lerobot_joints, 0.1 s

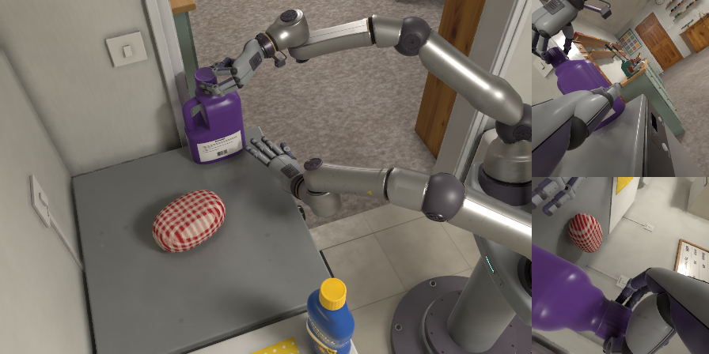R joints 13 45 57 -111 -35 0, 815 -331 1124, 95 -17 -27, 18 98 -2, 50, tips 16 18 137, 25 84 138, 5 84 138, -11 28 71. L joints -25 68 55 62 21 -91, 659 -203 862, 26 -41 -88, -47 74 -48, 34, tips 61 -114 82, 33 -159 105, 5 -170 111, -22 -160 106. Camera 703 725 2013, -1 -63 -78, -100 7 -5
{"right_j1.pos": 13.1, "right_j2.pos": 44.8, "right_j3.pos": 56.9, "right_j4.pos": -110.8, "right_j5.pos": -35.0, "right_j6.pos": 0.2, "right_grip.pos": 47, "right_thumb_x.pos": 15.9, "right_thumb_y.pos": 18.0, "right_thumb_z.pos": 136.7, "right_index_x.pos": 25.5, "right_index_y.pos": 84.5, "right_index_z.pos": 137.9, "right_middle_x.pos": 5.5, "right_middle_y.pos": 84.4, "right_middle_z.pos": 137.8, "right_ring_x.pos": -11.0, "right_ring_y.pos": 28.0, "right_ring_z.pos": 70.8, "left_j1.pos": -25.1, "left_j2.pos": 68.1, "left_j3.pos": 55.0, "left_j4.pos": 62.3, "left_j5.pos": 21.2, "left_j6.pos": -91.2, "left_grip.pos": 32, "left_thumb_x.pos": 61.3, "left_thumb_y.pos": -114.1, "left_thumb_z.pos": 81.6, "left_index_x.pos": 33.5, "left_index_y.pos": -158.9, "left_index_z.pos": 105.4, "left_middle_x.pos": 5.5, "left_middle_y.pos": -169.9, "left_middle_z.pos": 110.9, "left_ring_x.pos": -22.2, "left_ring_y.pos": -160.1, "left_ring_z.pos": 105.5}

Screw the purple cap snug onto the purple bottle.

{"right_j1.pos": 10.7, "right_j2.pos": 42.6, "right_j3.pos": 63.7, "right_j4.pos": -103.1, "right_j5.pos": -26.8, "right_j6.pos": -6.9, "right_grip.pos": 33, "right_thumb_x.pos": 19.6, "right_thumb_y.pos": 60.9, "right_thumb_z.pos": 122.6, "right_index_x.pos": 23.6, "right_index_y.pos": 62.2, "right_index_z.pos": 132.9, "right_middle_x.pos": 5.5, "right_middle_y.pos": 60.9, "right_middle_z.pos": 129.6, "right_ring_x.pos": -11.0, "right_ring_y.pos": 28.0, "right_ring_z.pos": 71.0, "left_j1.pos": -25.1, "left_j2.pos": 68.2, "left_j3.pos": 54.9, "left_j4.pos": 62.2, "left_j5.pos": 21.2, "left_j6.pos": -91.1, "left_grip.pos": 32, "left_thumb_x.pos": 61.3, "left_thumb_y.pos": -114.0, "left_thumb_z.pos": 81.6, "left_index_x.pos": 33.6, "left_index_y.pos": -158.8, "left_index_z.pos": 105.4, "left_middle_x.pos": 5.5, "left_middle_y.pos": -169.1, "left_middle_z.pos": 111.4, "left_ring_x.pos": -22.2, "left_ring_y.pos": -160.2, "left_ring_z.pos": 105.5}
